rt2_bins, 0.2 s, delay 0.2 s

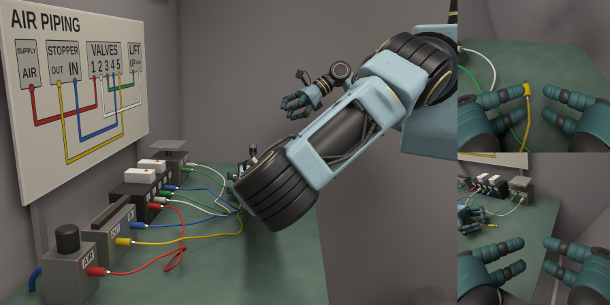R 570 -190 172, 49 66 -57, 80 -60 0, 22, tips 19 -19 109, 19 19 109, -19 19 109, -19 -19 109. L 495 67 23, 56 -72 -41, -79 -61 0, 22, tips 19 19 109, 19 -19 109, -19 -19 109, -19 19 109. Base. Camera -128 888 380, 63 -73 -25, -76 -65 0

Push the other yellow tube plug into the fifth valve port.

0 128 128 128 128 128 128 206 128 128 128 128 128 128 128 128 128 128 128 128 133 126 129 128 129 140 206 128 128 128 128 128 128 128 128 128 128 128 128 128 128 128
